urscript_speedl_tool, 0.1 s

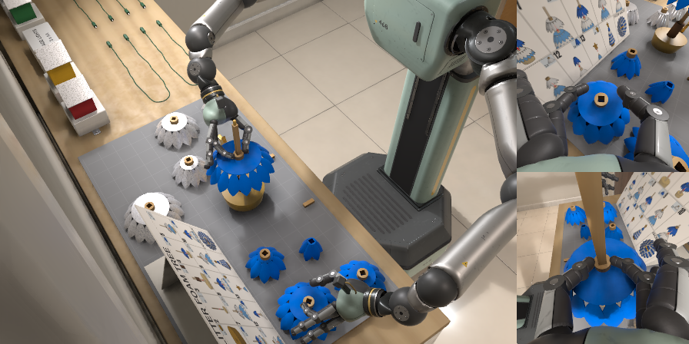R -103 1030 850, 38 50 -78, -90 0 -44, 21, tips 0 -21 144, 23 79 144, 0 18 146, -23 84 143. L 70 1122 491, -80 50 34, 39 -1 92, 42, tips 0 31 145, 23 -103 129, 0 -29 146, -23 -101 131. Base. Camera 1236, -4 80 60, 100 5 0

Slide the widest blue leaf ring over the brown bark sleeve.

speedl(in_tool([-0.177, 0.004, 0.106, 0.00, 0.00, 0.00]), a=5) # right
rq_move(243) # right
set_thumb([0.000, 0.000, 0.000]) # right
set_index([0.000, 0.000, 0.000]) # right
set_middle([0.000, 0.000, 0.000]) # right
set_ring([0.000, 0.000, 0.000]) # right
speedl(in_tool([0.000, 0.000, 0.000, 0.00, 0.00, 0.00]), a=5) # left
rq_move(170) # left
set_thumb([0.000, 0.000, 0.000]) # left
set_index([0.000, 0.000, 0.000]) # left
set_middle([0.000, 0.000, 0.000]) # left
set_ring([0.000, 0.000, 0.000]) # left
set_base([0.000, 0.000, 0.00])
